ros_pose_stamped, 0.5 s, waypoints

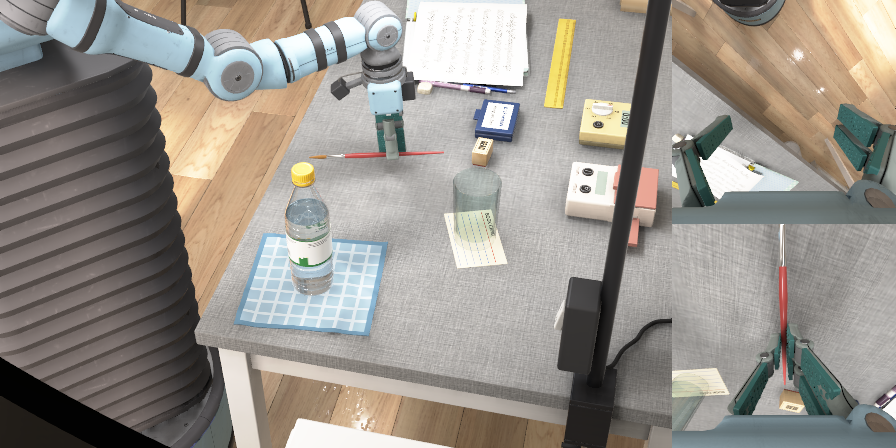R 530 -279 44, 7 -4 -100, 50 87 0, 6. L 552 212 175, 0 0 -100, 0 100 0, 120. Camera -180 -1460 1081, 34 67 -66, 87 -49 -5
right_pose: {position: {x: 0.5296, y: -0.2793, z: 0.0441}, orientation: {x: 0.257, y: 0.966, z: -0.009, w: 0.038}}
right_gripper: {position: 0.0064}
left_pose: {position: {x: 0.5522, y: 0.2119, z: 0.1750}, orientation: {x: 0.000, y: -1.000, z: -0.001, w: 0.001}}
left_gripper: {position: 0.1200}

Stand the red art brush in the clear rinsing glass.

right_pose: {position: {x: 0.5295, y: -0.2801, z: 0.0749}, orientation: {x: 0.257, y: 0.966, z: -0.010, w: 0.034}}
right_gripper: {position: 0.0000}
left_pose: {position: {x: 0.5520, y: 0.2123, z: 0.1750}, orientation: {x: 0.000, y: -1.000, z: 0.000, w: 0.000}}
